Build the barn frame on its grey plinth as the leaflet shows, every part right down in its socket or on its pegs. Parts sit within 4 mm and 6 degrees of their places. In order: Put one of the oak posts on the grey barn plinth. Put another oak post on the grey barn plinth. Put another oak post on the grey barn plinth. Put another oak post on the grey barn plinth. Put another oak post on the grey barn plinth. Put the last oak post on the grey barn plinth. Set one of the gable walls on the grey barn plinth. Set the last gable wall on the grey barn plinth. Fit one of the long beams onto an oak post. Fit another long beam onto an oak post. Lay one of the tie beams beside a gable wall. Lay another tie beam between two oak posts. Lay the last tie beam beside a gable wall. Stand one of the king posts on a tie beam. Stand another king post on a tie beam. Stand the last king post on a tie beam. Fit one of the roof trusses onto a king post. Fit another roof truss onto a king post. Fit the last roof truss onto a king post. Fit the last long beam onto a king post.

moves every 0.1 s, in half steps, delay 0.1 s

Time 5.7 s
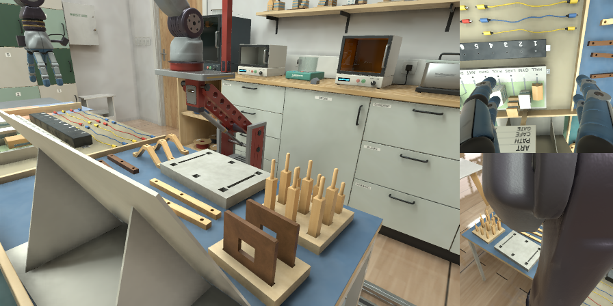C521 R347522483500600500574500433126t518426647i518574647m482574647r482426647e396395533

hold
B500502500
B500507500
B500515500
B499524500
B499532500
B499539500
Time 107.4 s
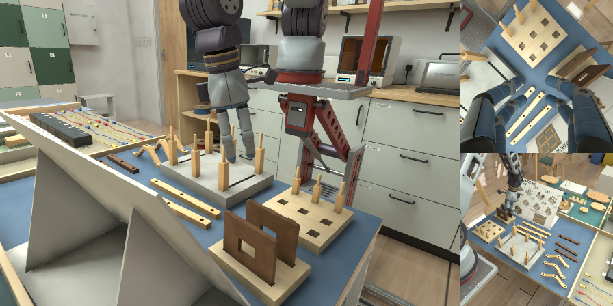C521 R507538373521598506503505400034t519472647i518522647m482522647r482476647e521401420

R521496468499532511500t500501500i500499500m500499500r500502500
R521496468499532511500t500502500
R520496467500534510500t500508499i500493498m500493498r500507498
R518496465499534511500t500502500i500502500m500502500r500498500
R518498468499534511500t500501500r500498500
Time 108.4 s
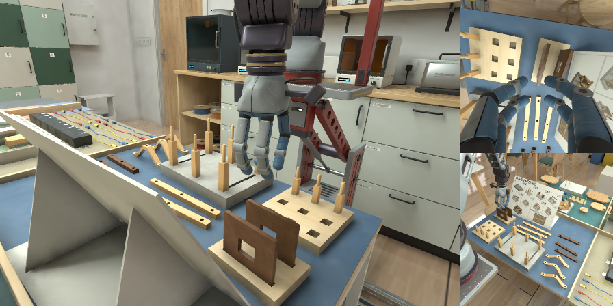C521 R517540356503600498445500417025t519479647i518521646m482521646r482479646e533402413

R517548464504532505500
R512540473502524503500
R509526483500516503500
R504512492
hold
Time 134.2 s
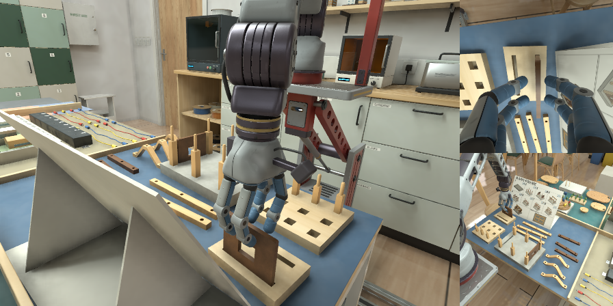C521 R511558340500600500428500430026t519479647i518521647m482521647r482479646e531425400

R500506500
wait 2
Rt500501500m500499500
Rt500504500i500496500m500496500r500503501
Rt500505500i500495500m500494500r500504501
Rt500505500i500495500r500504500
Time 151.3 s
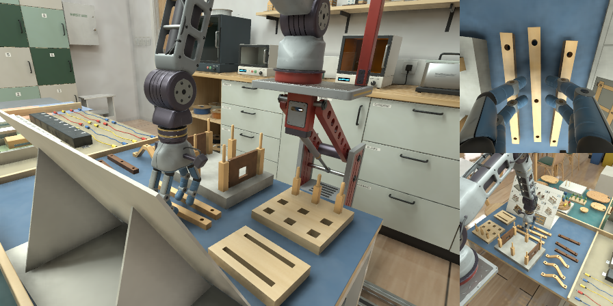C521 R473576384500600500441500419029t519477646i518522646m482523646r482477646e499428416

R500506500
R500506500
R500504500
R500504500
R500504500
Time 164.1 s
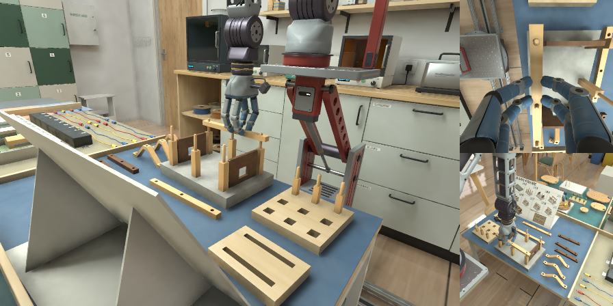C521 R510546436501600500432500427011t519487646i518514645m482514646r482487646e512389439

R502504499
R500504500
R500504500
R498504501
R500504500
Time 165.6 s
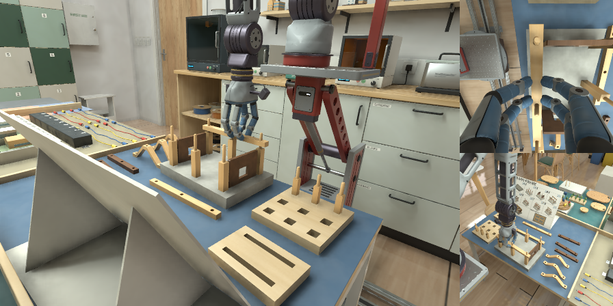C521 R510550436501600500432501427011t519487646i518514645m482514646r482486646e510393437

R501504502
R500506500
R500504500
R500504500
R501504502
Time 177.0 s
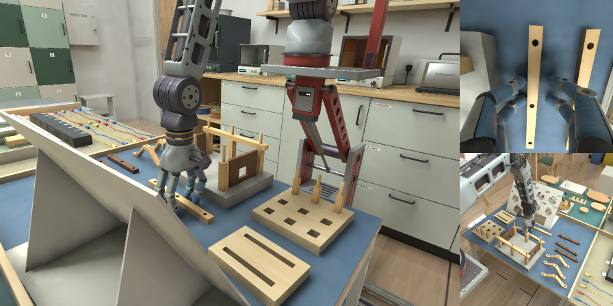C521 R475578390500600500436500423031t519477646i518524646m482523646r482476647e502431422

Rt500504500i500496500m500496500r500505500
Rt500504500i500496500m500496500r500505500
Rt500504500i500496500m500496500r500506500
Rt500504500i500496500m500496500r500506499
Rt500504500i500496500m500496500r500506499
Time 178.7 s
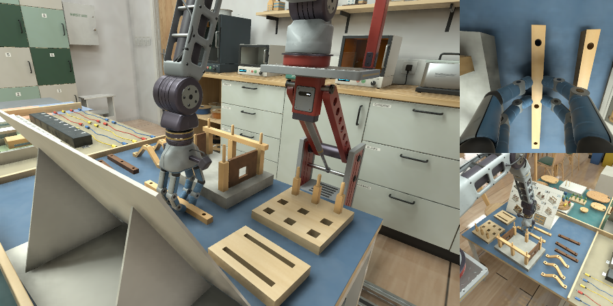C521 R475579390500600500436500423011t519488645i518515645m482514646r482486646e502431422

R500490500
R500488500
R499484498
R500482500
R500470500
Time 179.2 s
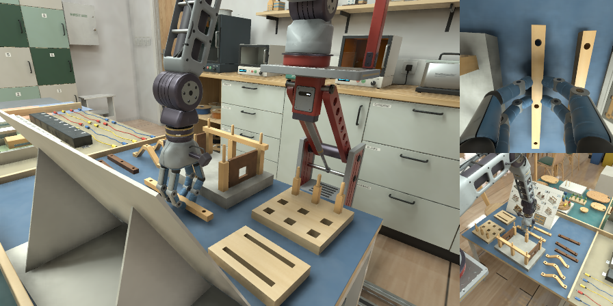C521 R475576390500600500436500423011t519488645i518515645m482514646r482486646e502429422

R502454499
R500434497
R499416498
R500406500
R499402498
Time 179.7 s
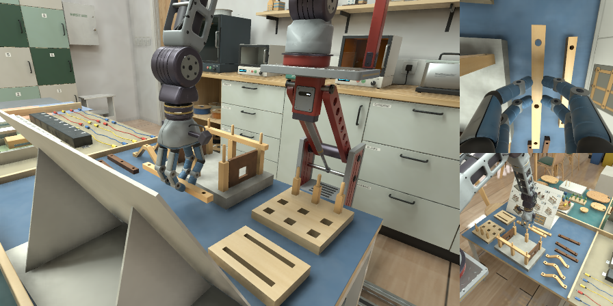C521 R475562390500600500436500423011t519488645i518515645m482514646r482486646e505417425

R500402500
R500402503
R507414515
R516436533
R528466555502502499500
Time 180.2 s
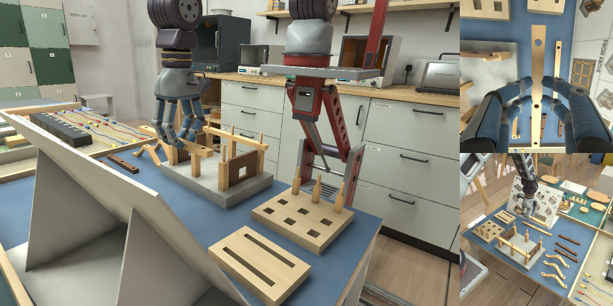C521 R476538391500600500436500423011t519488645i518515645m482514646r482486646e511398432

R537490573
R539508579500504500500
R535520574
R524528553
R513532526502500499500
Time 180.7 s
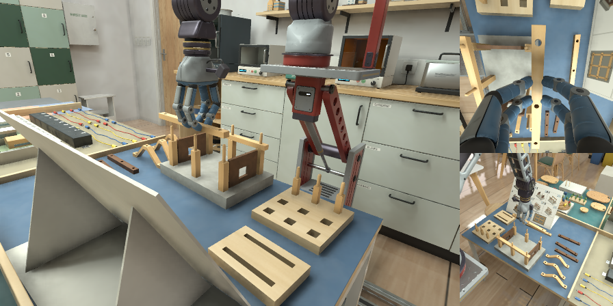C521 R484535408500600499434500425011t519488645i518515645m482514646r482486646e513388440

R503526508
hold
R500502500
hold
hold
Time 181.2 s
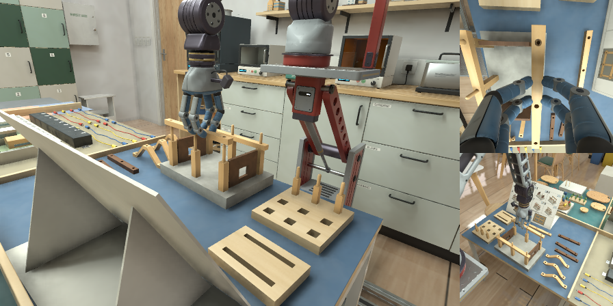C521 R486540411500600500434500425011t519488645i518515645m482514646r482486646e511391439

hold
R500500497500502500500
R500502497
R500504500
R498504501
R500504500
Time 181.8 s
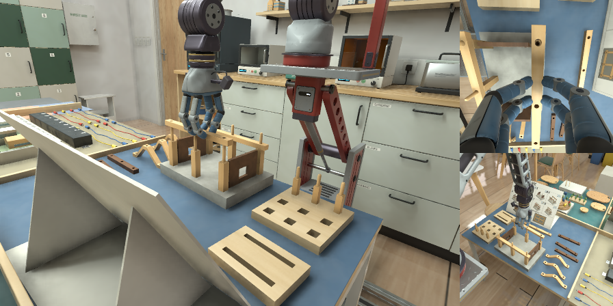C521 R486541411500600500434500425011t519488645i518515645m482514646r482486646e511391438

R500504500
R500504500
R500504500
R500504500
R500504500
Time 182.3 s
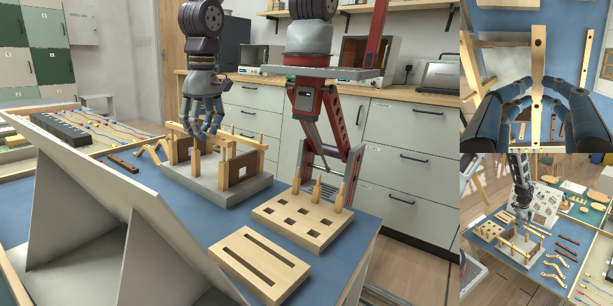C521 R486542411500600500434500425011t519488645i518515645m482514646r482486646e510392438

R500504500
R499504498
R499504498
R500506500
R500506500
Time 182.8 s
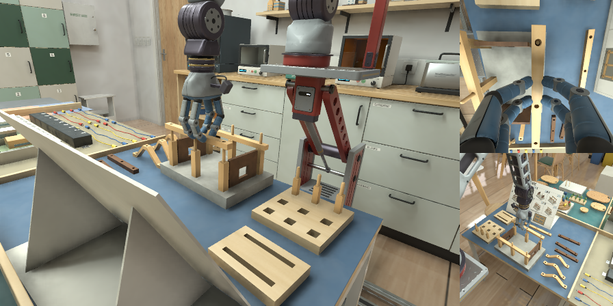C521 R486543411500600500434500425011t519488645i518515645m482514646r482486646e510393437

R500506500
hold
R500504500
R500504500
R500506500
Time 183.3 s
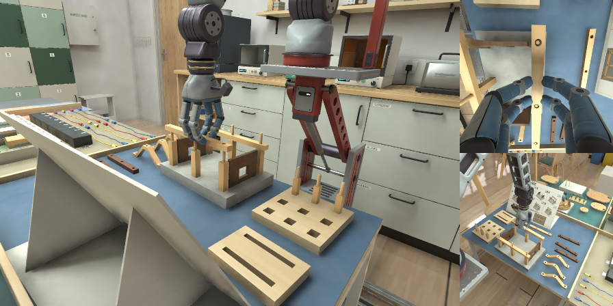C521 R486544411500600500434500425011t519488645i518515645m482514646r482486646e509394437

R500504500
R500504500
R500504500
R500506500
R500506500
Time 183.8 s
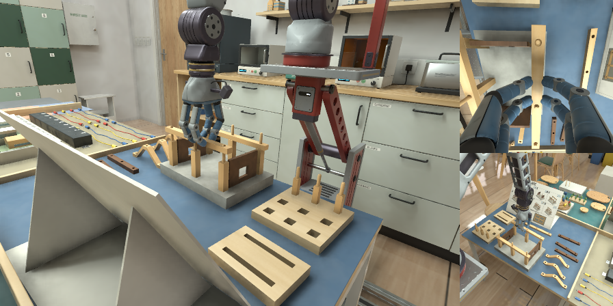C521 R486546411500600500434500425011t519488645i518515645m482514646r482486646e509395436

R500506500
R498504501
R500504500
R500504500
R502504499
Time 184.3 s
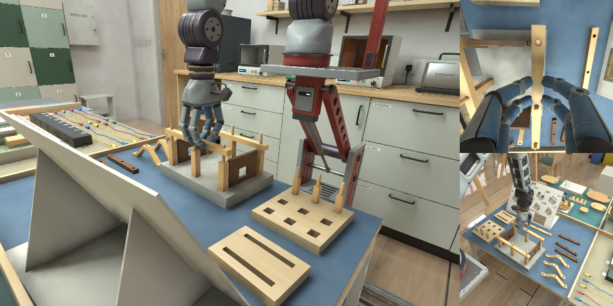C521 R486547411500600500434500425011t519488645i518515645m482514646r482486646e508396436

R500504500
R500504500
R500504500
R501504502
R500504503
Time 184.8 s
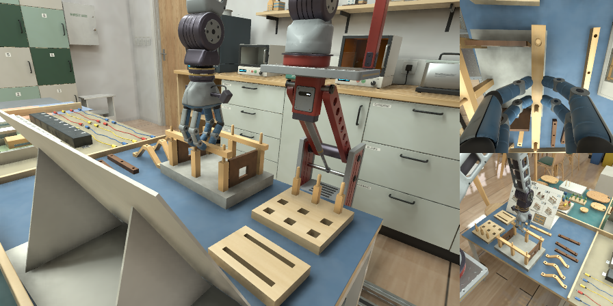C521 R486548411500600500434500425011t519488645i518515645m482514646r482486646e508397435

R498504501
R500504500
R500506500
R500506500
R499504498
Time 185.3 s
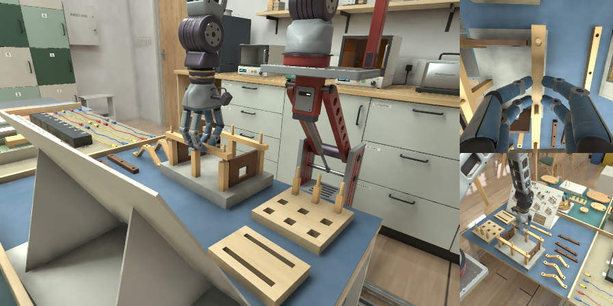C521 R485549411500600500434500425011t519488645i518515645m482514646r482486646e507398435

R500504500
R500506500
R500506500
R500504500
R500504500
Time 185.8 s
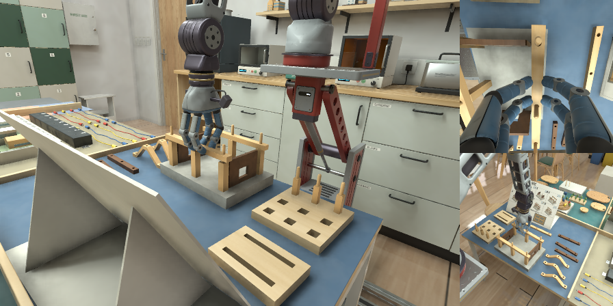C521 R485551411500600500434500425011t519488645i518515645m482514646r482486646e507399434

R500506500
R500506500
R503504500
R502504499
R500504500
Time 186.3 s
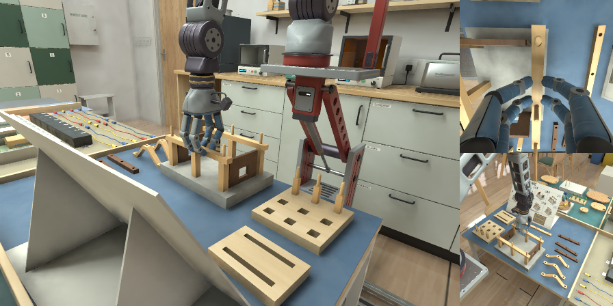C521 R486552411500600500434500425011t519488645i518515645m482514646r482486646e507400434

R500504500
R500506500
R500508500
R500500500
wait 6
R500502500
R500504500
hold
hold
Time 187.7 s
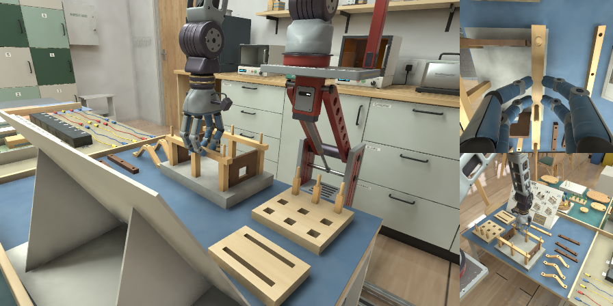C521 R486552411500600500434500425011t519488645i518515645m482514646r482487646e507400434

R500504500
hold
hold
R500500500
Rt499522488m500464478
hold
hold
R500500500
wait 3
Rt500516492i500475488m500473486r500526486
Rt500505498i500492497m500492497r500508497
Rt500499500i500500501m500500501r500500501
Ri500501500m500501500r500499500
hold
Rt500500499i500500499m500500499r500500499
Rt500497499i500503499m500503499r500498499
Rt500493500i500506500m500506500r500494500
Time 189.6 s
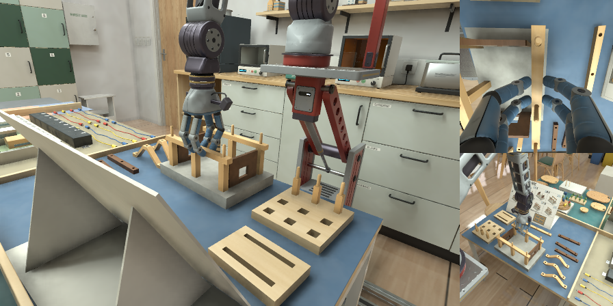C521 R486552411500600500434500425016t518485645i518518646m482516646r482484646e507400434

Rt500492501i500507500m500507500r500493500
Ri500504501m500505501r500495501
Rt500498501i500500501m500502501
hold
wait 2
R500496500
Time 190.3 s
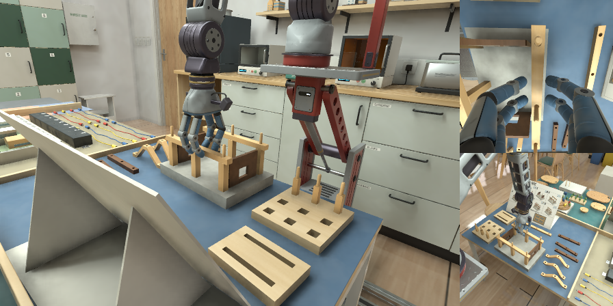C521 R486552411500600500434500425029t518478646i518523647m482523647r482477647e507400434

R500478500
R499458498
R496438501
R489430506
R470442516
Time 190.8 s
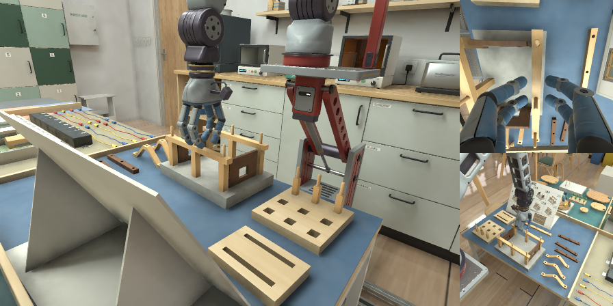C521 R485544411500600500434500425028t518478646i518522647m482523647r482477647e509394437

R449466525
R429486536
R422496543
R417504547
R417504547
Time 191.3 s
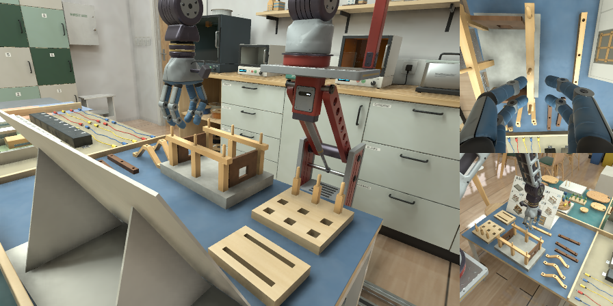C521 R472536418501600500434500425028t518478646i518522647m482523647r482477647e505389447

R416504546
R418504544
R416506546
R416508548
R415508547
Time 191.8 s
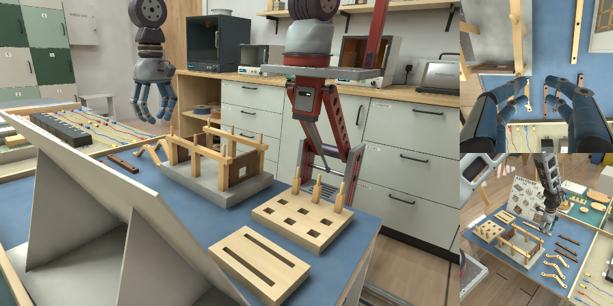C521 R450537430501600500434500425028t518478646i518522647m482523647r482477647e493394456

R413506545
R413506545
R416506546
R424510542
R433520538
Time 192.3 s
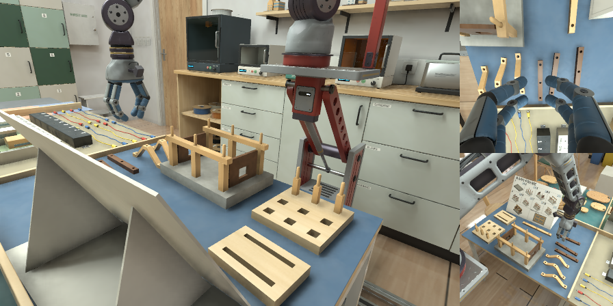C521 R428539442501600500434501425028t518478646i518522647m482523647r482477647e483403465

R453544524
R474566513
R490584503
R496590501
R499594498500502503500
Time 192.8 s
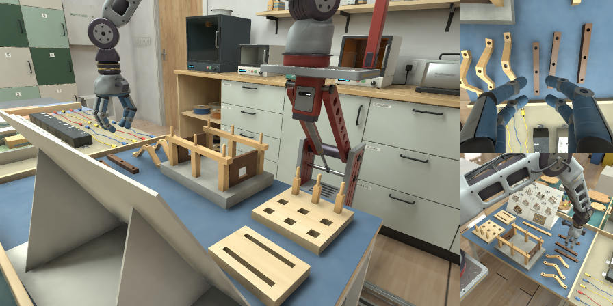C521 R417551448501600500434501425028t518478646i518522647m482523647r482477647e475417468

R500590497
R502572499
R502550499
R500524500
hold
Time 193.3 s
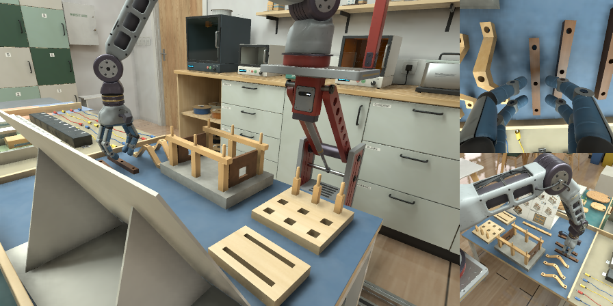C521 R417571447500600500433500426028t518478646i518522647m482523647r482477647e470433466

R500500500
hold
hold
R501504502
R502510503
R504512502
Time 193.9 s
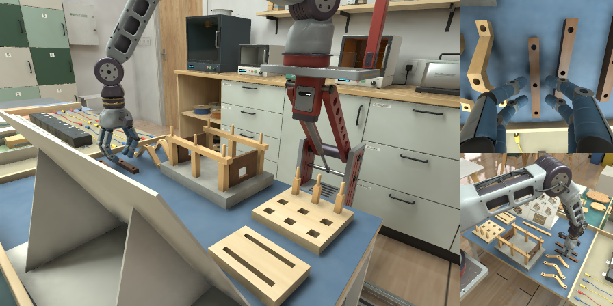C521 R417573447500600500433500426028t518478646i518522647m482523647r482477647e470434466

R500512500
R499510498
R500512500
R503510500
R501508502
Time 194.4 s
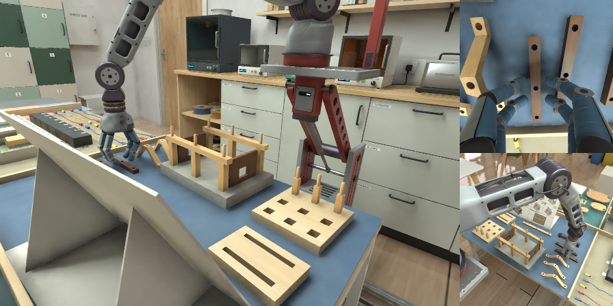C521 R417576447500600500433500426028t518478646i518522647m482523647r482477647e470436466

R498506501
R498506501
R500506500
R500504500
R500504500
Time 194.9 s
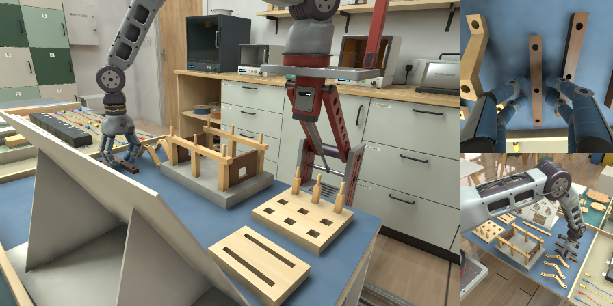C521 R418578448500600500433500426028t518478646i518522647m482523647r482477647e469438466

R500504500
hold
R500502500
R499502498
hold
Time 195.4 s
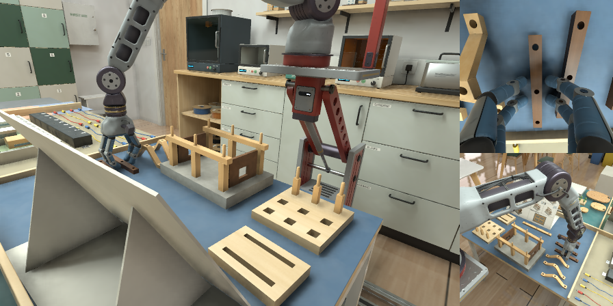C521 R418578448500600500433500426028t518478646i518522647m482523647r482477647e469439466

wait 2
Rt500503500i500497500m500496500r500503500
Rt500505500i500495500m500494500r500505500
Ri500495500
Rt500505500i500495500m500494500r500505500
Rt500504500i500495500m500494500r500505500
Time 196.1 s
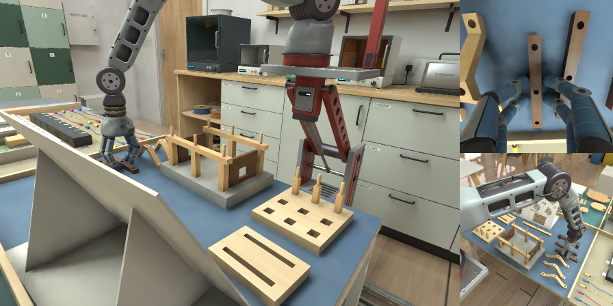C521 R417579447500600500433500426020t518482646i518519647m482518647r482481647e469439466

Rt500504500i500495500m500494500r500505500
Rt500499500i500499500m500499500r500502500
Rt500509497i500487495m500486494r500513495
Rt500519491i500473486m500472485r500527486
Rt500527485i500463477m500462476r500537477
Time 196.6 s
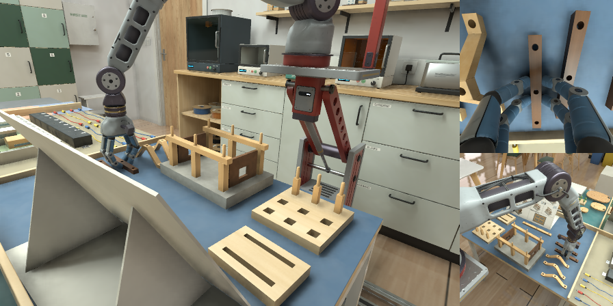C521 R418579447500600500433500426014t518485647i518515647m482514647r482485647e469439466

Rr500536478
Rt500525486i500465479m500464478r500535479
hold
Rt500524487
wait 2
R500498500
R500494500
R500488500
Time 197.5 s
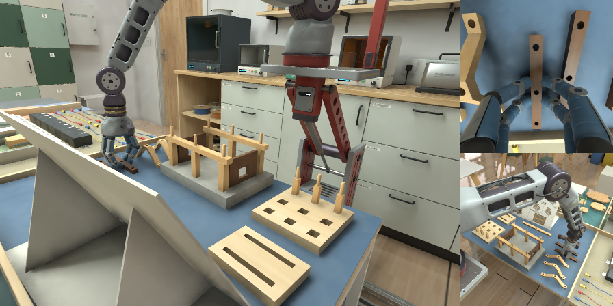C521 R417579447500600500433500426011t518487646i518514646m482513646r482486646e469439466

R500484500
R500482500
R500478500
R500464500
R500446500
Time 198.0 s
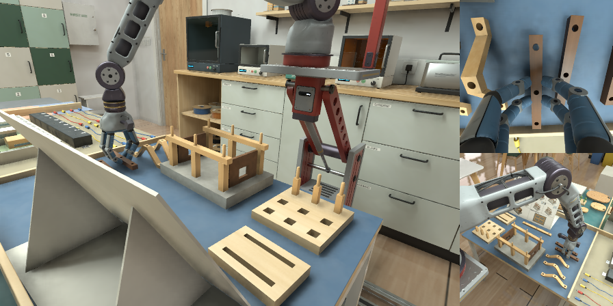C521 R418575447500600500433500426011t518487646i518514646m482513646r482486646e470435466

R499424498
R500410500
R500402500
R502404499
R504410499500498497500
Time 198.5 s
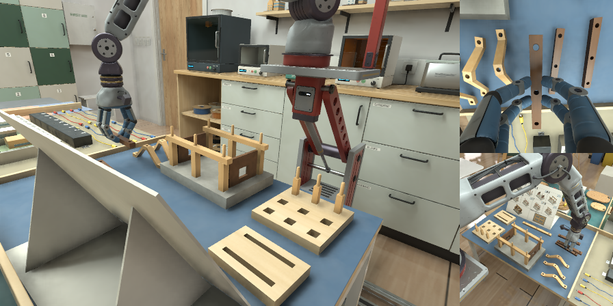C521 R417555447499600500433499426011t518487646i518514646m482513646r482486646e474419467

R507422499500494497500
R518446501500484500500
R533472500500472500500
R543488499502464499500
R547494499502464499500
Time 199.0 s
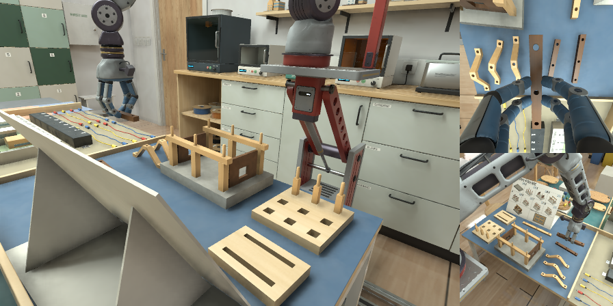C521 R422538447500600500442500419011t518487646i518514646m482513646r482486646e480405469

R549496497500464500500
R547498499500464500500
R547496499499464498500
R548494500499464498500
R546496500500464500500
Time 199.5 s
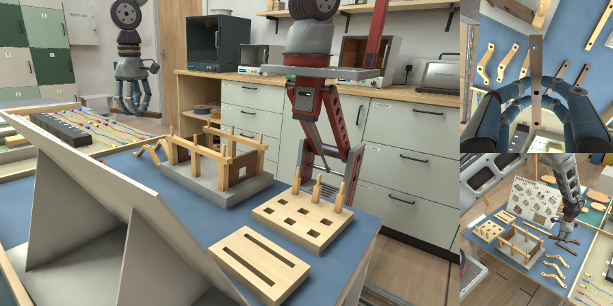C521 R434537447500600500471500404011t518487646i518514646m482513646r482486646e485398468

R546496500502464499500
R546496500502464499500
R547494499500462500500
R547496499500462500500
R544496498500464500500
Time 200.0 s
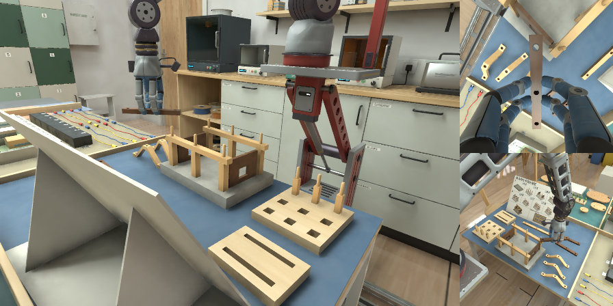C521 R446536447500600500504500400011t518487646i518514646m482513646r482486646e490392466

R543496499500464500500
R546496500499464498500
R547496501499464498500
R546496500500464500500
R546494500500464500500
